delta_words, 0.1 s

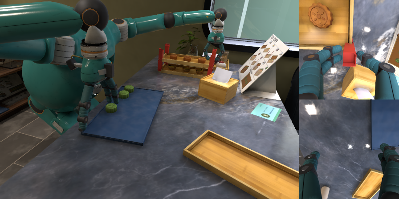R -122 285 482, 0 100 0, 33 0 94, 126, tips 0 -75 146, 12 74 147, -12 74 147. L 384 333 1216, 0 100 0, 93 0 -36, 30, tips 0 24 145, 12 -23 146, -12 -23 146. Base. Camera 472, 2 46 89, 100 -4 0

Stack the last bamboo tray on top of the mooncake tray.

L right 0 open 11t500506500i500495500m500494500 B500500500
